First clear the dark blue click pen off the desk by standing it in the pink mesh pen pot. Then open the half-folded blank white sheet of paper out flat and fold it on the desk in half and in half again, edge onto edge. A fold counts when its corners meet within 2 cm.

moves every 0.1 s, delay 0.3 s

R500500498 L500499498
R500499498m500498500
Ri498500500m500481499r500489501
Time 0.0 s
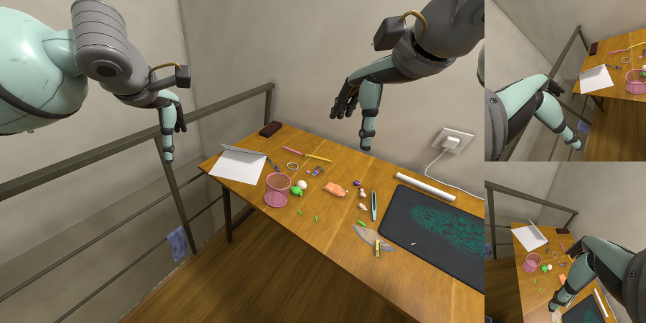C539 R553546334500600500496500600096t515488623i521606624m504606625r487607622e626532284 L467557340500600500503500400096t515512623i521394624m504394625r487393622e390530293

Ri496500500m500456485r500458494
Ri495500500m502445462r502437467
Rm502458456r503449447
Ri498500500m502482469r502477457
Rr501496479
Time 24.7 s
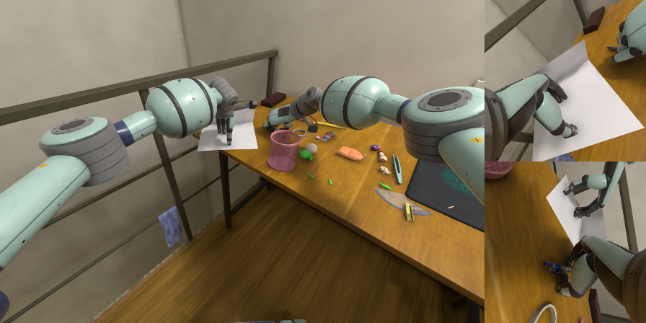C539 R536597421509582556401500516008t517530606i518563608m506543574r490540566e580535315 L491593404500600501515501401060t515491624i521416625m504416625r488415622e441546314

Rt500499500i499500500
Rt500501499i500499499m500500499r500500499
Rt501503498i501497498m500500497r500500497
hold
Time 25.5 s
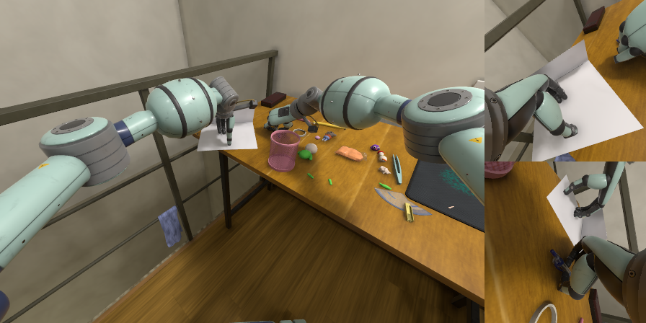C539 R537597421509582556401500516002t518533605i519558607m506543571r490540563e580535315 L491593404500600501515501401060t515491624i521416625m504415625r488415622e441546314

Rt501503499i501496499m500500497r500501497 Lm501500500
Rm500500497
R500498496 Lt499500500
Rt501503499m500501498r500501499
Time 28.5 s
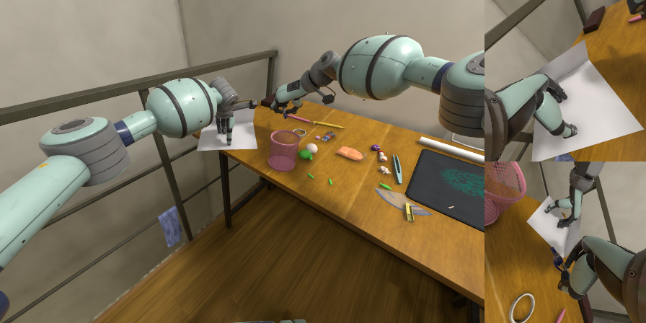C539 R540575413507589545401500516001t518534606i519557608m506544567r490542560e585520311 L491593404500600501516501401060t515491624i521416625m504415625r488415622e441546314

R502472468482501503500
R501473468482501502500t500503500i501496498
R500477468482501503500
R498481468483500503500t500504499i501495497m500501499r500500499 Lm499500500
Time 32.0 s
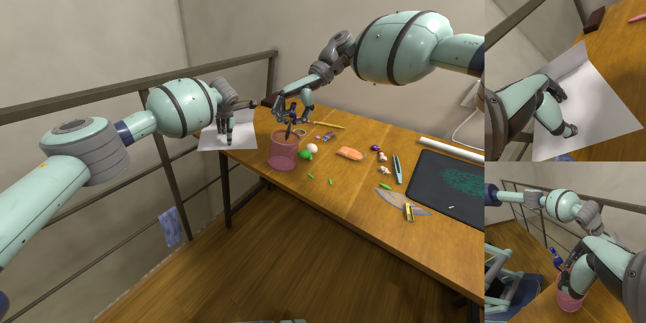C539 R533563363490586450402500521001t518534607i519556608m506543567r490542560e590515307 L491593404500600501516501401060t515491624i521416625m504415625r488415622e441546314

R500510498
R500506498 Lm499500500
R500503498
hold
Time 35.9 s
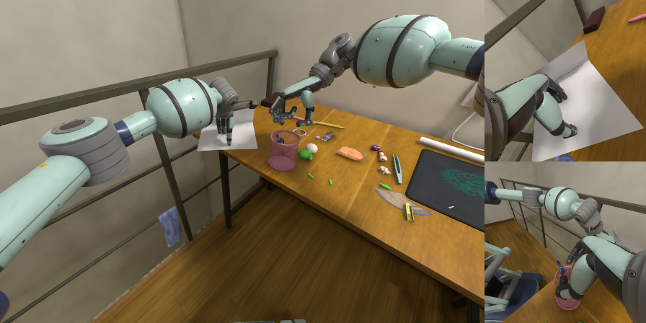C539 R535561365489587452402500522016t517525606i517569607m506543574r490541566e591514307 L491593404500600501515501401060t515491624i521416625m504415625r488415622e441546314

R530495519515504495500 L502500497
R526506519513504494500 L505500496500498500500
R521517519511504492500 L508500495500496500500
R519526519509504491500 L512499494500495500500
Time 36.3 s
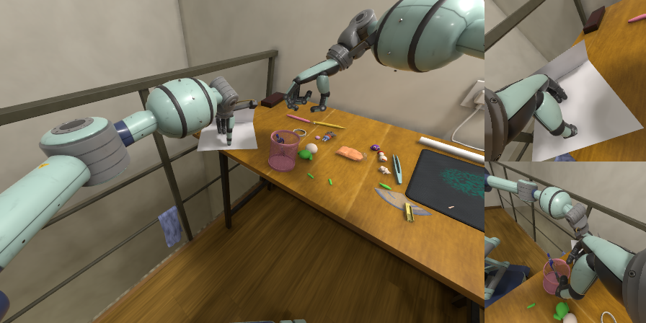C539 R546556374493595471404501527016t517525606i517569607m506543574r490541566e594510303 L491593404500600501515501401061t515491624i521416625m504415625r488415622e441546314

R517529519508504491500e488523514 L515499493500494500500m500501500
R516530518508504491500e490526514 L516499493500493500500
R515528516508504492500 L515499493500493500500
R512521512506503494500 L515499492500494500500m501501500
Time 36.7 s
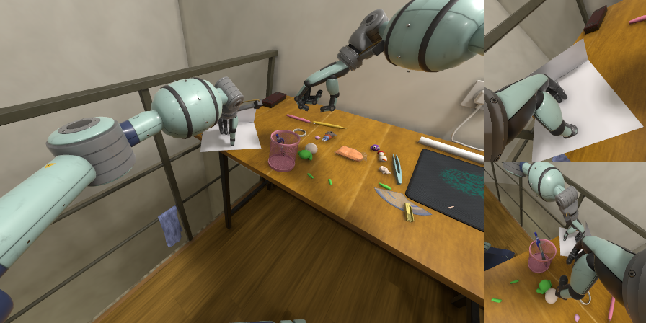C539 R556564383502599485406507532016t517525606i517569607m506543574r490541566e595513304 L495593403500600501521501402061t515491624i521416625m504415625r488415622e446545314

R507513507504502496500 L515499492500494500500
R503506502502501497500 L515499493500493500500
L515499493500493500500
L513499493500494500500
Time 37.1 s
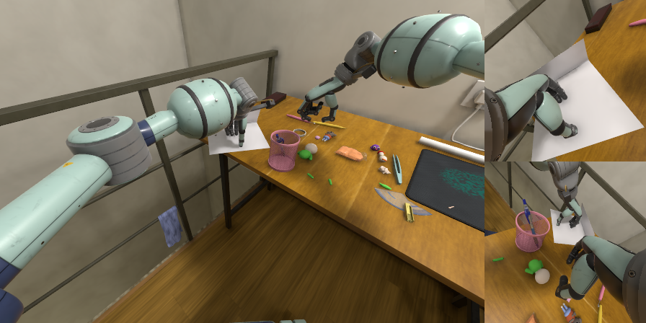C539 R561574391511599494408513538016t517525606i517569607m506543574r490541566e595518306 L501593401500600501530501405060t515491624i521416625m504415625r488415622e453545313

L509498493500496500500m499500500
L505495494500498500500
L501491495
L500488496
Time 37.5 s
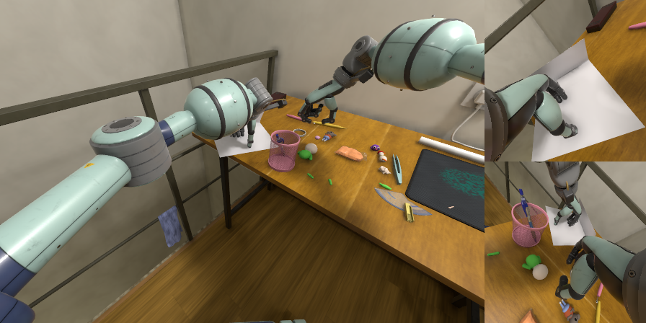C539 R562575392513599495409514538016t517525606i517569607m506543574r490541566e595518306 L507593400500600500539500408060t515491624i521416625m505416625r488415622e462544312

L498486496500502500500
L496488495500507500500
L494492495500512500500
L493496495500516499500
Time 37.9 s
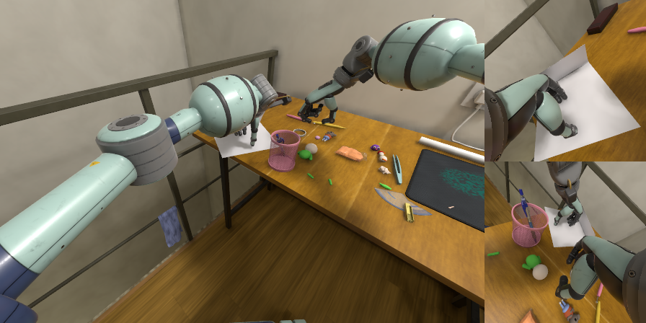C539 R562575392513599495409514538016t517525606i517569607m506543574r490541566e595518306 L509589399500600500540500408060t515491624i521416625m504416625r488415622e462542312

L493499494500518499500e478505503
L492499494500519500500e479504502
L492499494500519500500e481504501
L492499494500519499500
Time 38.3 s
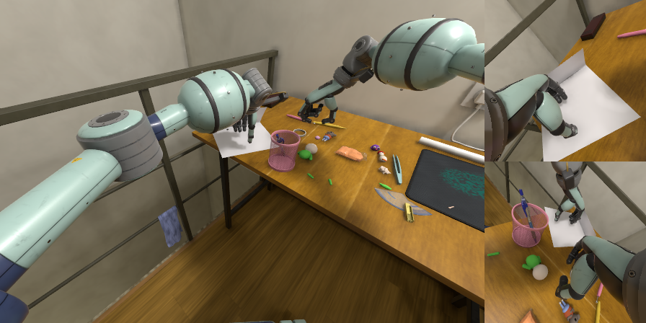C539 R562575392513599495409514538016t517525606i517569607m506543574r490541566e595518306 L507587398500600500523500403060t515491624i521416625m504416625r488415622e451543313

L492499495500519499500
L492500495500518500500
L493501494500516500500
L495504495499513500500
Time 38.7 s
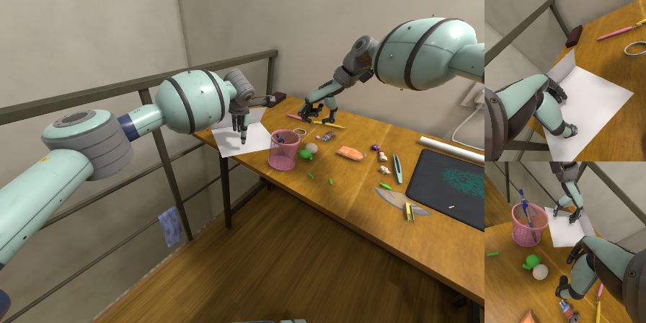C539 R562575392513599495409514538016t517525606i517569607m506543574r490541566e595518306 L503586397500600501495501400060t515491624i521416625m504416625r488415622e439543314

L497507496499509500500
L498510497
L499511498
L500509498
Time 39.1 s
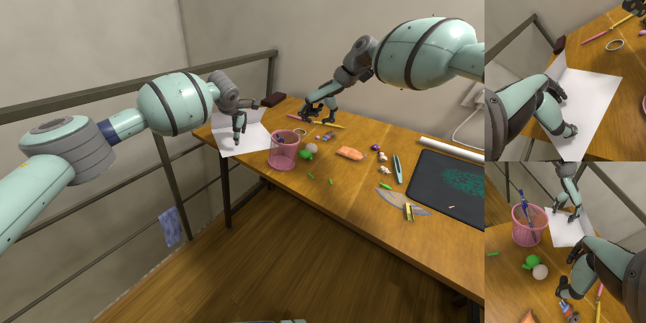C539 R562575392513599495409514538016t517525606i517569607m506543574r490541566e595518306 L501588396500600501474501403060t515491624i521416625m504416625r488415622e434546313

L500506498
L501502497500498500500
L502500497501495500500
L505500495501491500500
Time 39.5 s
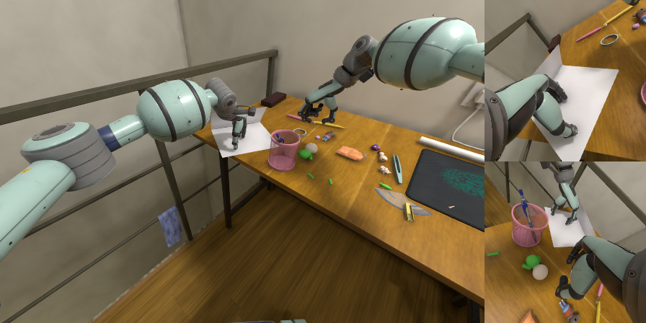C539 R562575392513599495409514538016t517525606i517569607m506543574r490541566e595518306 L501592395500600500472500404060t515491624i521416625m504416625r488415622e434548313

L506499495500487500500
L508499494500485500500
L508499494500485500500
L507499494500485500500
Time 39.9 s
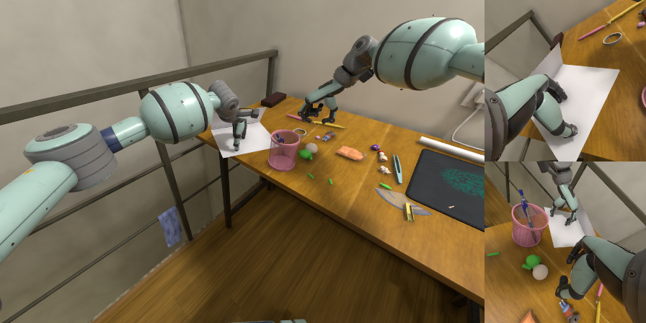C539 R562575392513599495409514538016t517525606i517569607m506543574r490541566e595518306 L502592395500600501481501402060t515491624i521416625m504416625r488415622e436548313

L507499494500484500500
L507499494500484500500e526498501
L508499494500485500500
L507499494500485500500
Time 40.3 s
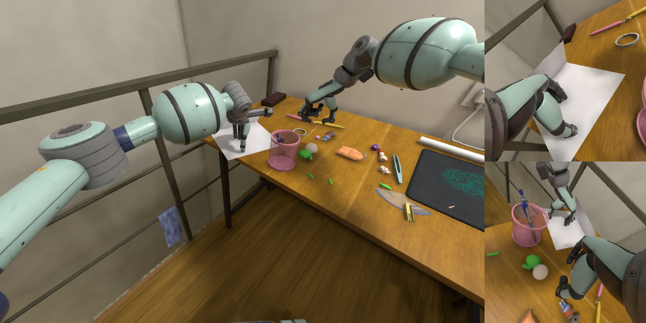C539 R562575392513599495409514538016t517525606i517569607m506543574r490541566e595518306 L505592393500600501503501400060t515491624i521416625m504416625r488415622e442547314

L506499494500486501500
L505499495500490501500
L504499496500493500500
hold
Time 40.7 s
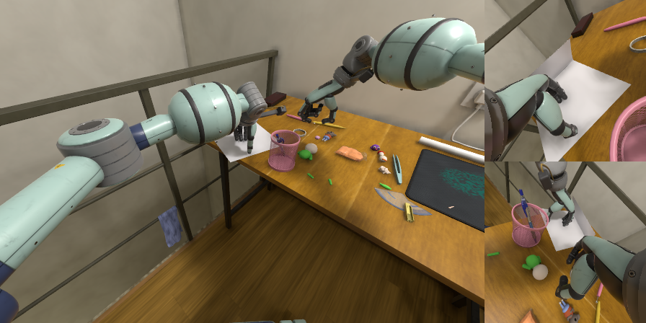C539 R562575392513599495409514538016t517525606i517569607m506543574r490541566e595518306 L508593391500600500526500403060t515491624i521416625m504416625r488415622e449546314

L500499497501499500500
hold
L500499498500500500500
hold
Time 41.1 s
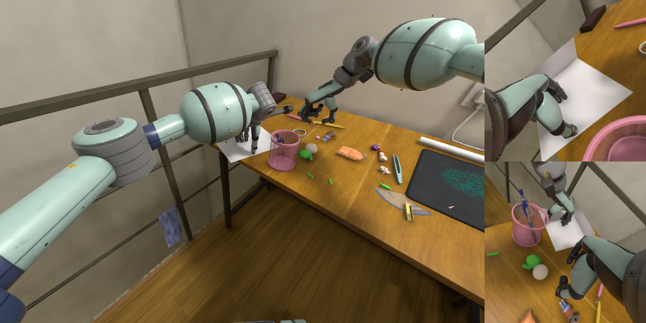C539 R562575392513599495409514538016t517525606i517569607m506543574r490541566e595518306 L509593391500600500534500406060t515491624i521416625m504416625r488415622e452546313

hold
hold
hold
hold
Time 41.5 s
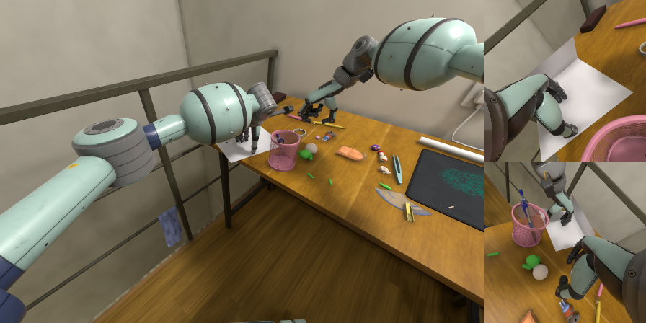C539 R562575392513599495409514538016t517525606i517569607m506543574r490541566e595518306 L510593391500600501534501406060t515491624i521416625m504416625r488415622e452546313

L499498497
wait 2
L500499497
hold
Rt504502501i499504502m500500501
Rt525515503i499521509m499499515r500499506
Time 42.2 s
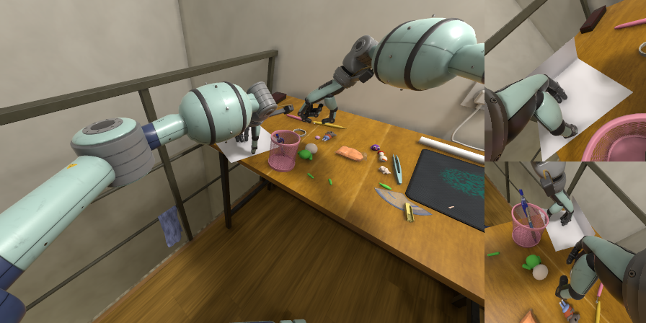C539 R562575392513599495409514538016t517525606i517569607m506543574r490541566e595518306 L509592391500600501534501406060t515491624i521416625m504416625r488415622e452546313

Rt543534496i501548506m497528545r499506531
Rt544551482i507559494m497581544r495546553
Rt523558469i510551481m499602515r493598529
Rt497550468i508524486m501578487r494591503
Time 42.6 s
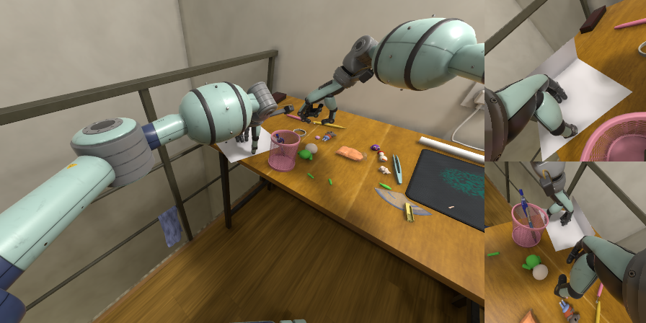C539 R562575392513599495409514538015t532532610i516582614m506542584r490540570e595518306 L509592390500600501534501406060t515491624i521416625m504416625r488415622e452546313

Rt488530479i504509492r497554482
Rt488512493i502504496m500510491
Rt493503500m500507493r500508493
Rr500506494 L500498498
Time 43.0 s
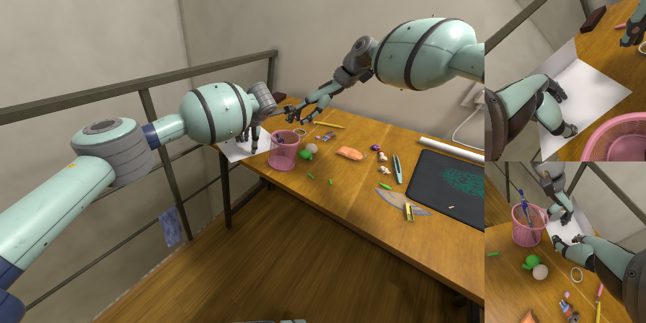C539 R562575392513599495409514538029t566597576i525639601m504644611r483632609e595518306 L509592390500600501534501406060t515491624i521416625m504416625r488415622e452546313

Ri500501499r500505495 L500495498
L499492498500501500500
L498489498500502500500
L496489499500506500500
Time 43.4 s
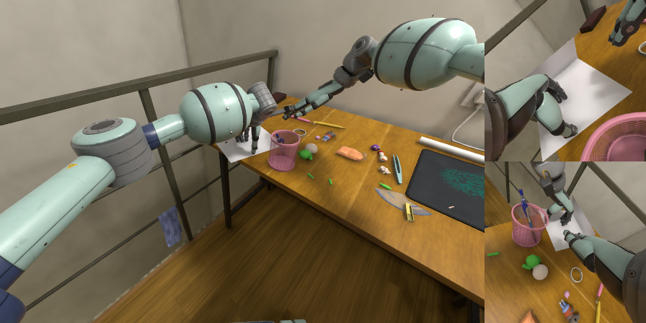C539 R562575392513599495409514538029t555604574i527643597m504653602r483643599e595518306 L510592390500600501534501406060t515491624i521416625m504416625r488415622e452545313

L493491499500511500500
L490495500500515500500
L489497500500518500500
L490498500500519500500e482504499
